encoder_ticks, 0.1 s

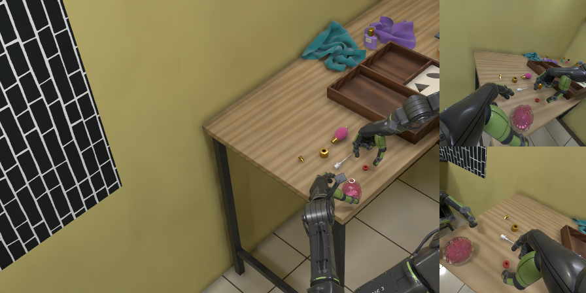R joints 69 44 -81 107 -130 55 -112, 517 -86 48, -5 31 -95, 99 15 0, 29, tips 15 17 124, 15 77 125, 6 43 74, -10 40 66, -21 39 60. L joints 34 45 -47 106 71 -39 46, 483 62 57, -13 -78 -62, -99 17 0, 91, tips 14 6 124, 24 -100 125, 6 -100 126, -10 -40 66, -21 -39 59. Torso joints 388. Base. Camera -341 1044 1484, 59 -42 -69, -66 -74 -12
2834,2545,1124,3260,566,2671,769,29,15,17,124,15,77,125,6,43,74,-10,40,66,-21,39,60,2440,2556,1517,3256,2851,1610,2575,91,14,6,124,24,-100,125,6,-100,126,-10,-40,66,-21,-39,59,388,0,0,2048

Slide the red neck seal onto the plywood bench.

2865,2556,1138,3283,604,2703,762,34,15,12,124,15,82,125,6,43,74,-10,40,66,-21,39,60,2455,2598,1540,3261,2925,1593,2537,94,15,8,124,24,-102,125,6,-102,126,-10,-40,66,-21,-40,59,388,0,0,2048
